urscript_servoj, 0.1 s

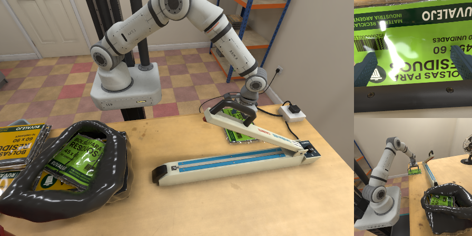R joints -62 50 82 0 48 -26, 356 556 32, 0 0 -100, -100 4 0, 108. Torso joints 480. Camera 813 194 605, -66 11 -74, 15 99 0
servoj([-1.0813, 0.8761, 1.4344, -0.0017, 0.8341, -0.4517])
rq_move(4)
set_torso([0.480])

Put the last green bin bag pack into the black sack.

servoj([-1.0812, 0.8868, 1.4354, -0.0015, 0.8213, -0.4517])
